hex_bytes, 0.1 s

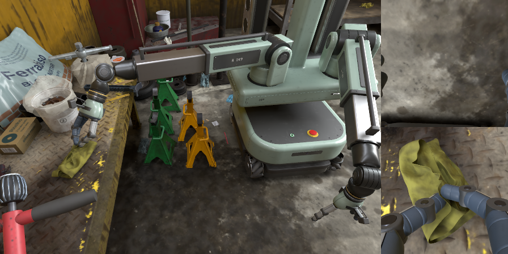R -390 538 522, -36 67 -65, -82 11 57, 11, tips 0 -7 144, 12 4 143, -12 39 147. L 499 828 389, 0 100 0, -100 0 -8, 126, tips 0 75 145, 12 -74 147, -12 -74 147. Camera 1024, -3 68 73, 100 4 0

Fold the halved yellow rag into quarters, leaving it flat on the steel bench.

7F67FF7F57838008B0FED800800800800800800800800800800800800800800800000800800800800800800800800800
